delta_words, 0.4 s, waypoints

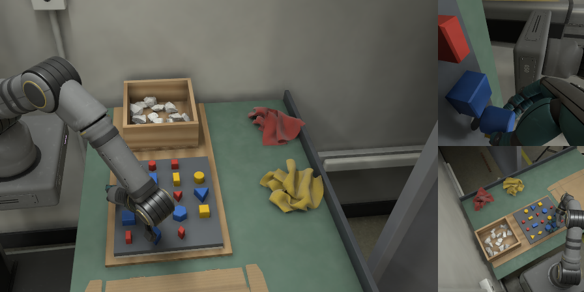R -190 823 714, 7 67 74, -99 -6 15, 29, tips 13 17 104, 18 59 105, 3 59 105. Base. Camera 897, 3 67 74, 100 -5 0

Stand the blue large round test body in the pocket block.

R down 6 away 1 tipnear 1 close 14t500511498i500492498m500496499 B500500500
